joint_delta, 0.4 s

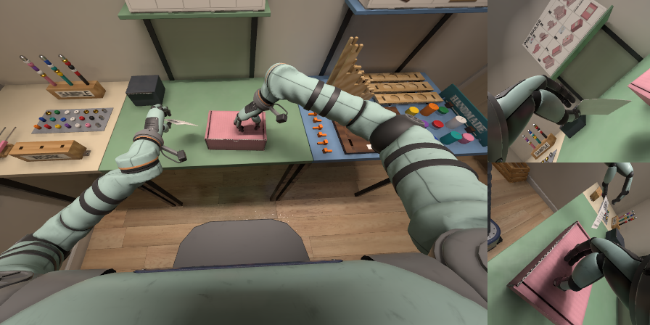R joints 65 38 -55 92 102 -79 -8, 496 -40 84, 6 -12 -99, 4 99 -11, 36, tips 13 15 105, 18 64 105, 3 64 105. L joints 17 45 -29 136 2 -80 85, 485 214 155, 67 3 -74, -74 -4 -67, 14, tips 13 -26 104, 17 -52 105, 4 -52 105. Torso joints 241. Base. Camera 127 -3 546, 45 -3 -89, -4 -100 1

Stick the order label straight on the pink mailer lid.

R504503498503504494505481t501517496i499489498m500494499 L518427454480404464504499t500500500
